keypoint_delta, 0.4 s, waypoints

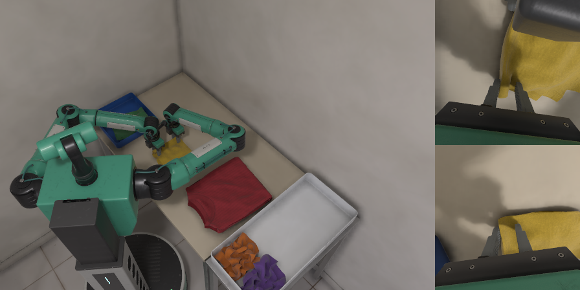R -227 1509 1219, 0 100 0, 68 0 -73, 30. L -322 1506 1130, 0 100 0, 71 0 -71, 30. Base. Camera 1543, 0 79 61, 100 0 0

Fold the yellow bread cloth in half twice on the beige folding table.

R566383508487501489515501512 L466392490516500516486500487 B500500500
